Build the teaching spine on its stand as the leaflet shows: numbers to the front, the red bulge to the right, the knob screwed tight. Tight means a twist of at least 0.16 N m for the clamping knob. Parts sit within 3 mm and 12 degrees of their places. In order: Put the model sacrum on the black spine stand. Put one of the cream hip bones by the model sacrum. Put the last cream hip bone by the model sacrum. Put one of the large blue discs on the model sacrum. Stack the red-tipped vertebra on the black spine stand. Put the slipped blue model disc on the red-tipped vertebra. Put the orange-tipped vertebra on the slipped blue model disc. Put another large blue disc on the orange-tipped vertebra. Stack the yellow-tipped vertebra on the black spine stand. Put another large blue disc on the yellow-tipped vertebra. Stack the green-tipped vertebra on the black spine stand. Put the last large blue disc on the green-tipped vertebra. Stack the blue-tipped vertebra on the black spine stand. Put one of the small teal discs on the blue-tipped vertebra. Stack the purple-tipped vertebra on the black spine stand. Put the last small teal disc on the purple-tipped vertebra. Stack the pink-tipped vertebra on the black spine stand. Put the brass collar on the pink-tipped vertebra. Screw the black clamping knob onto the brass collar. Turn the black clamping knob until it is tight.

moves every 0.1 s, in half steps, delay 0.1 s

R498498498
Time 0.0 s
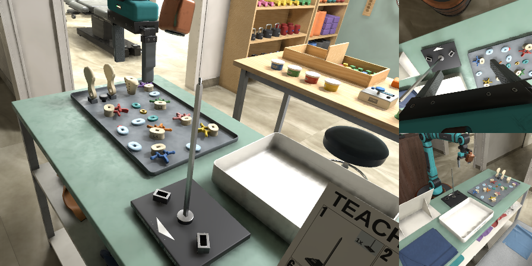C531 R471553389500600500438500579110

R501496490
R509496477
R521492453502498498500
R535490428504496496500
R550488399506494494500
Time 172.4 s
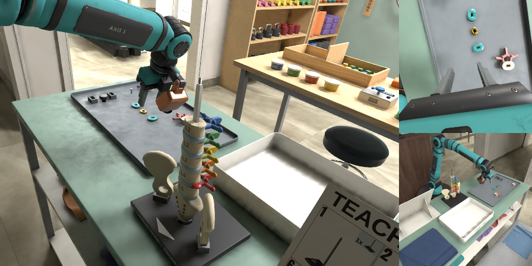C531 R470603458473592527572501569054

R497566570502472502500
R499546542502484502500
R499526520502492500500
R500510506
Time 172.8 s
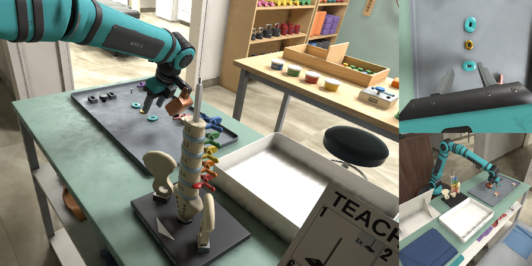C531 R469616472468592522557501582054

R500502502
R500500500500500500500
R500498498
hold
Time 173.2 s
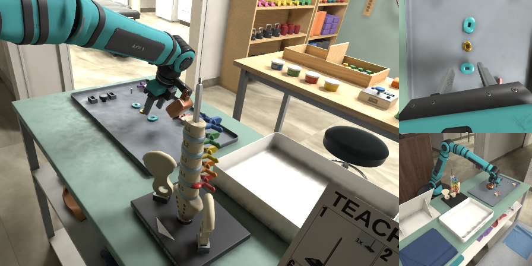C531 R469618473468592522556500583054

R502500498
R502508500500502500500
R502520500
R502532500
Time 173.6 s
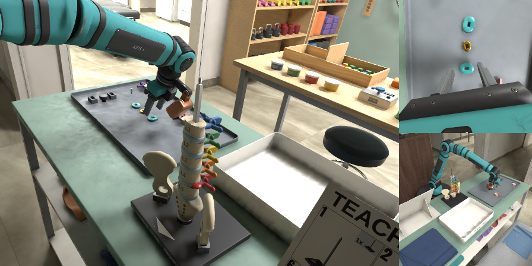C531 R469619473468592522556500583054

R502534498
R502528498
R500516498
hold
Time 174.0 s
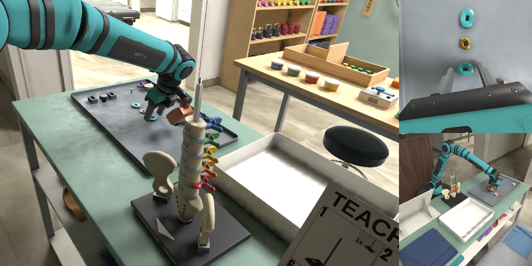C531 R470625474468592522556500583054

hold
hold
R500496498500500500460
R500496498500500500460
R500496498500500500460
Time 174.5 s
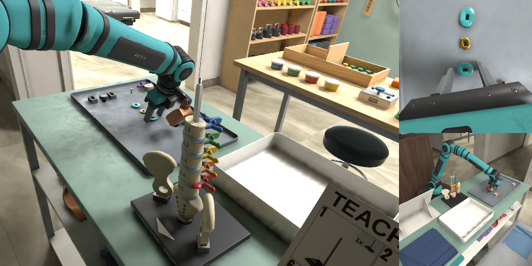C531 R469625474468592522556500583048

R500496498500500500490
R500496498500500500490
R500496498500500500490
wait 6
R500496496
R502496494
hold
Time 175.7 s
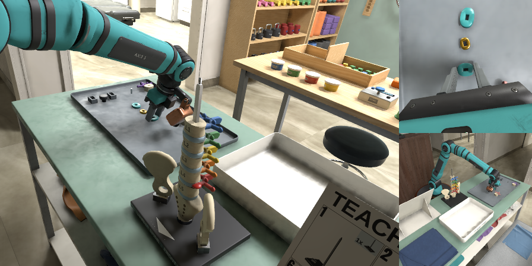C531 R469625474468592521556501583037

hold
hold
hold
R500488498
R500476494502502500500
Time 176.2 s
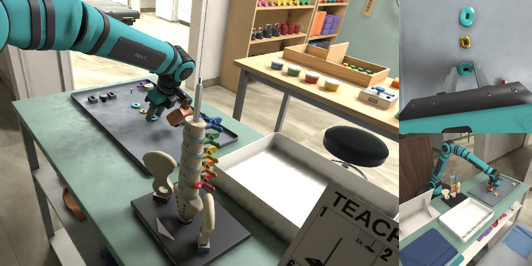C531 R470625473468592521556501583037

R503454484502508500500
R508434469500514500500
R517412449500524500500
R522396430500534500500
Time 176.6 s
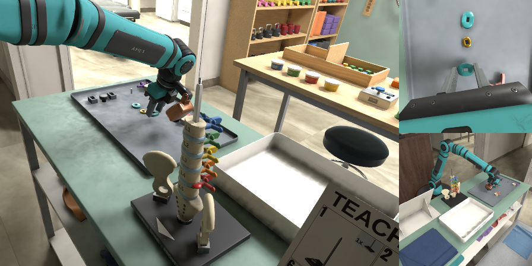C531 R470617470469592523561500579037

R528390410500542500500
R531390398500548500500
R535394391500552500500
R537396389500554500500
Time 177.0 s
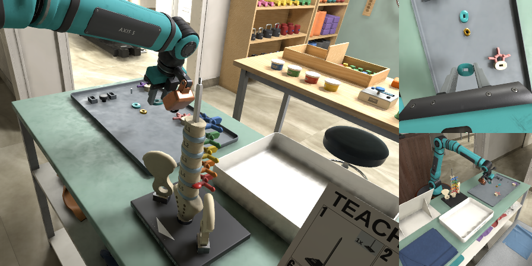C531 R475599455476592531579500562037

R537396389500556500500
R537396387498556500500
R537396387498556498500
R537396387498556498500
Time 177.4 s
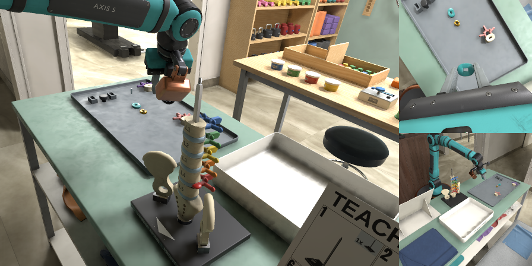C531 R482582436487592537595501532037

R535396387500556498500
R535396386500556500500
R535396386500558500500
R536398383500558500500
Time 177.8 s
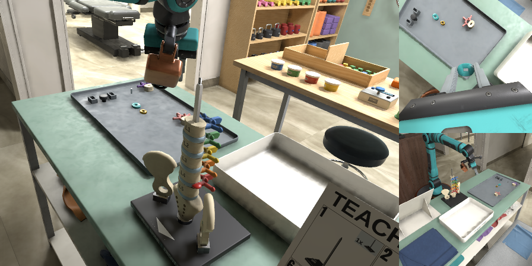C531 R488564417500592539600500499037

R536398383498558498500
R536402379498558498500
R536408375498558500500
R536416371500558500500
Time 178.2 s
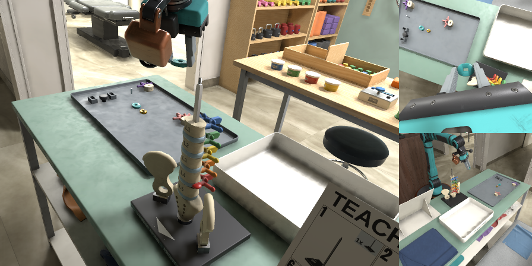C531 R494547397513592537594500465037

R535434367500554500500
R535454367498548498500
R532478378498536498500
R527494396498526498500
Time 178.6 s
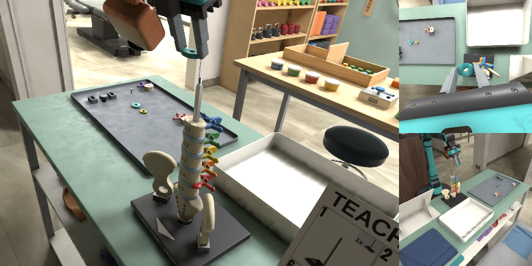C531 R500537375524592531579501438037

R517506427498514500500
R511508453498508500500
hold
R501502490
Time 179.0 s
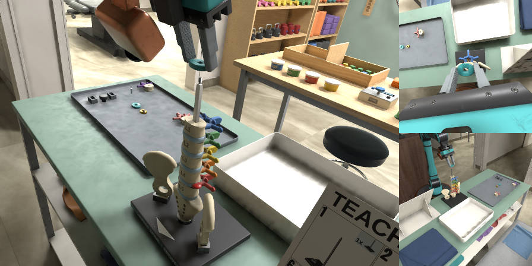C531 R504537362526592528573500431037

hold
R498498498
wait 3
R498498500
R496498500
hold
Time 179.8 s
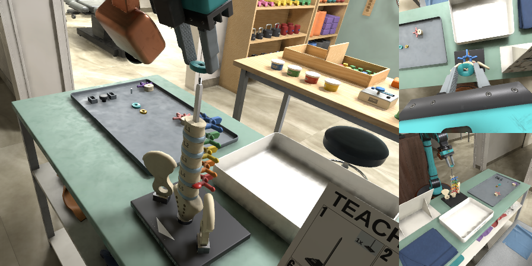C531 R504538362527592528572500431037

R496498500
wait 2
R500500500
R500504500
R500510500
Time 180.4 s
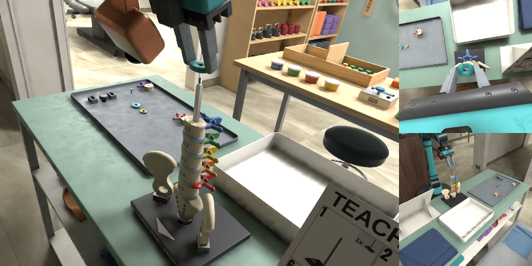C531 R504538362527592528573500431037

R500518500
R500528500
R500538500
R498552500
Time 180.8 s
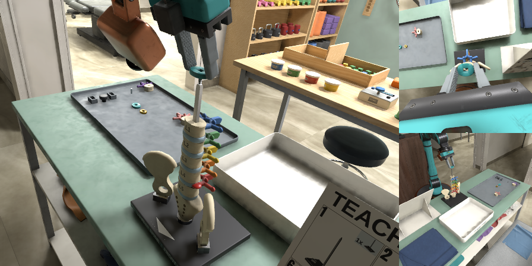C531 R504541362527592528573500431037

R496566500
R496578500
R498582500
R496564500
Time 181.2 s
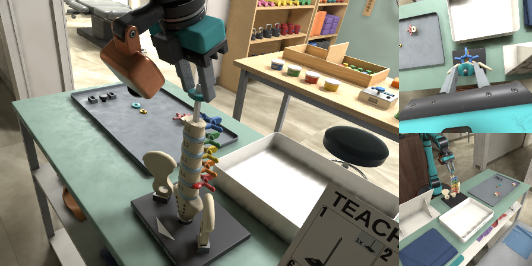C531 R504551362527592528572500431037

R496540500
R496516500
hold
hold
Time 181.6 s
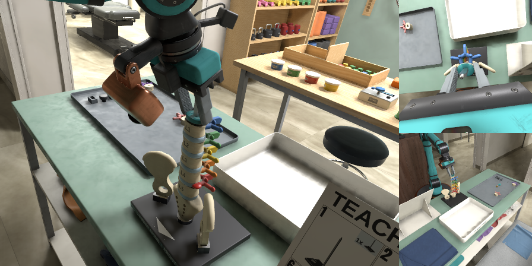C531 R504560362527592528572500431037

hold
R498496500502498500516
hold
hold
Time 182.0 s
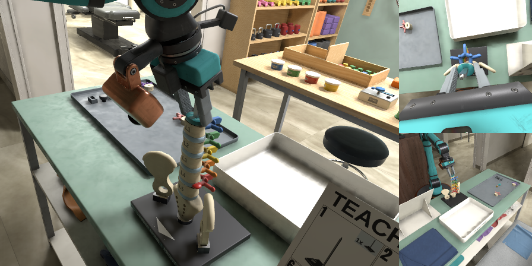C531 R504561362527592528573500431048

R498496500500500500500
R498496498
R496492496
R491484491
R483470481
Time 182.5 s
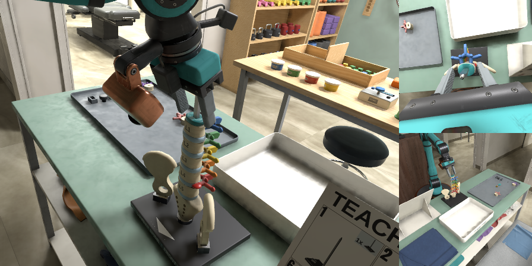C531 R504560362526592528573500432053

R470458476
R451456483500494500500
R434462502500490500500
R420484537500480500500
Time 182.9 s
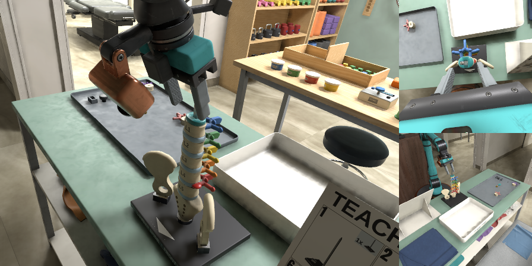C531 R500555359526592529573500432053

R412506572498474500500
R417530606498468502500
R424542629498464502500
R435550643500462502500
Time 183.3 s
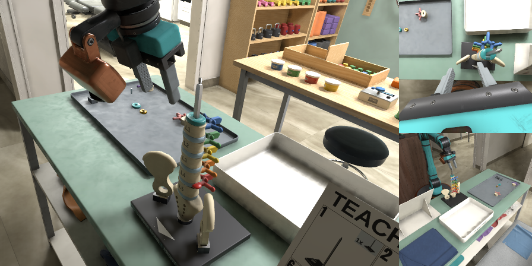C531 R486554369522592531582499443053

R442552648502460500500
R448552652502460502500
R452552653502460502500
R456552655500458502500
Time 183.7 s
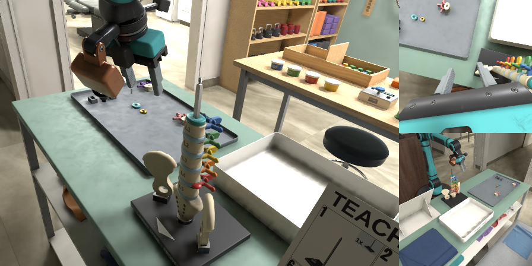C531 R476563393515593535593500462053

R460552655502458500500
R464552655502458500500
R466552657502458500500
R470550658502458502500
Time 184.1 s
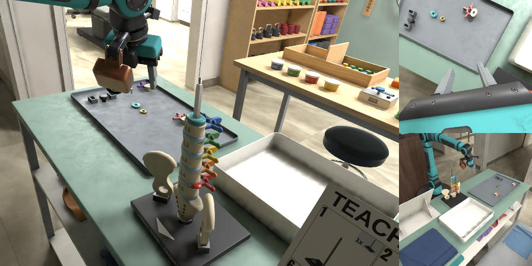C531 R469573420506593537599500486053

R470550658502458502500
R474550656502458502500
R474550656502458500500
R478550656502458500500
